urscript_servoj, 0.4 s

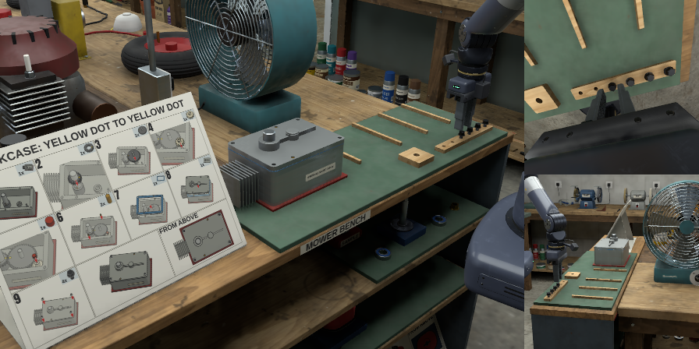R joints 49 39 91 0 50 -36, 349 -337 63, 0 0 -100, -23 -97 0, 24. Torso joints 528. Base. Camera -48 1046 653, 52 -71 -48, -81 -59 0
servoj([0.8614, 0.6789, 1.5899, -0.0041, 0.8740, -0.6265])
rq_move(199)
set_torso([0.528])
set_base([0.000, 0.000, 0.0000])

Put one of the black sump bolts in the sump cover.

servoj([0.8617, 0.6842, 1.5896, -0.0051, 0.8687, -0.6255])
